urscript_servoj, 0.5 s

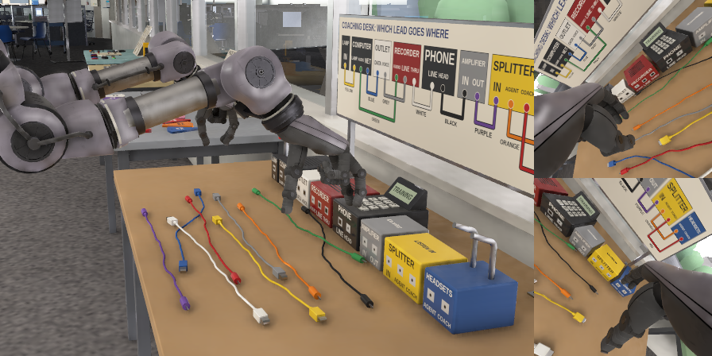R joints 23 -7 83 -18 -69 1, 606 -259 996, -1 -18 -98, 100 -5 0, 96, tips 15 -9 124, 26 102 125, 5 103 125, -11 40 66, -27 38 60. L joints 26 -7 79 -16 -68 -1, 625 252 997, 0 17 -98, -100 0 0, 29, tips 15 -25 124, 22 -69 126, 5 -69 125, -11 -40 66, -27 -38 60. Torso joints 603. Base. Camera 127 -1104 1291, 40 88 -26, 91 -42 0
servoj([0.3971, -0.1239, 1.4511, -0.3142, -1.2121, 0.0153]) # right
rq_move(0) # right
set_thumb([0.015, -0.009, 0.124]) # right
set_index([0.026, 0.102, 0.125]) # right
set_middle([0.005, 0.103, 0.125]) # right
set_ring([-0.011, 0.040, 0.066]) # right
set_little([-0.027, 0.038, 0.060]) # right
servoj([0.4482, -0.1212, 1.3797, -0.2813, -1.1828, -0.0200]) # left
rq_move(178) # left
set_thumb([0.015, -0.025, 0.124]) # left
set_index([0.022, -0.069, 0.126]) # left
set_middle([0.005, -0.069, 0.125]) # left
set_ring([-0.011, -0.040, 0.066]) # left
set_little([-0.027, -0.038, 0.060]) # left
set_torso([0.603])
set_base([0.000, 0.000, 0.0000])

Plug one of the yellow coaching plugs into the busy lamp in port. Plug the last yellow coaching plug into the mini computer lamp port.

servoj([0.3783, -0.1057, 1.2014, -0.3396, -0.9554, 0.1063]) # right
rq_move(100) # right
set_thumb([0.015, 0.012, 0.125]) # right
set_index([0.024, 0.081, 0.126]) # right
set_middle([0.005, 0.082, 0.125]) # right
set_ring([-0.011, 0.039, 0.067]) # right
servoj([0.4362, -0.1024, 1.1178, -0.3137, -0.9179, 0.0627]) # left
set_index([0.023, -0.068, 0.125]) # left
set_base([0.000, 0.000, -0.0001])
